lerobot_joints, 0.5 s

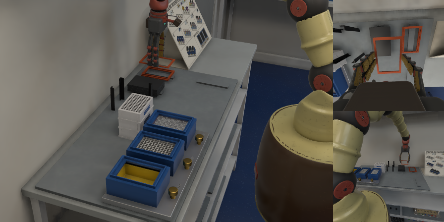R joints 38 32 22 68 0 57 -23, 590 -431 1017, 1 -1 -100, -25 -97 1, 84. Torso joints 262. Base. Camera 443 1133 1752, 5 -84 -53, -100 -8 3
{"j1.pos": 37.5, "j2.pos": 31.9, "j3.pos": 21.9, "j4.pos": 68.1, "j5.pos": -0.3, "j6.pos": 57.1, "j7.pos": -22.7, "grip.pos": 64, "t1.pos": 261.8, "forward.pos": 0.0, "left.pos": 0.0, "turn_left.pos": 0.0}

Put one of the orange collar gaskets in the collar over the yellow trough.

{"j1.pos": 28.5, "j2.pos": 21.5, "j3.pos": 26.3, "j4.pos": 79.7, "j5.pos": -0.1, "j6.pos": 52.0, "j7.pos": -13.9, "grip.pos": 59, "t1.pos": 261.8, "forward.pos": 0.0, "left.pos": 0.1, "turn_left.pos": 0.0}
